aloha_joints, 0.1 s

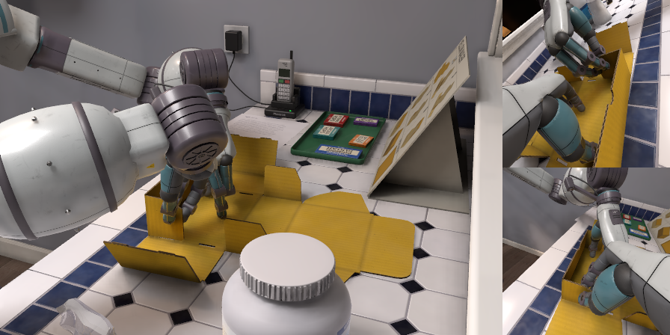R joints 102 24 -70 78 111 -84 -37, 708 42 60, -35 -2 -94, -9 100 1, 0, tips 22 47 152, 30 64 154, 6 66 155. L joints 74 48 -41 112 66 -74 2, 711 172 23, 0 0 -100, -71 70 0, 46, tips 22 -13 153, 20 -105 154, 9 -54 91. Torso joints 425. Base. Camera 1149 -580 474, -39 82 -41, 90 43 0
[1.297, 0.837, -0.716, 1.948, 1.152, -1.296, 0.038, 0.39, 0.022, -0.013, 0.153, 0.020, -0.105, 0.154, 0.009, -0.054, 0.091, 1.776, 0.423, -1.215, 1.367, 1.945, -1.470, -0.644, 0.00, 0.022, 0.047, 0.152, 0.030, 0.064, 0.154, 0.006, 0.066, 0.155, 0.425, 0.000, 0.000, 0.000]

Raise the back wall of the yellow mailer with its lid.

[1.285, 0.838, -0.719, 1.941, 1.149, -1.281, 0.025, 0.40, 0.021, -0.011, 0.153, 0.021, -0.104, 0.155, 0.009, -0.054, 0.091, 1.791, 0.425, -1.234, 1.367, 1.950, -1.462, -0.657, 0.00, 0.021, 0.060, 0.148, 0.029, 0.058, 0.152, 0.006, 0.060, 0.152, 0.423, 0.000, 0.000, 0.000]
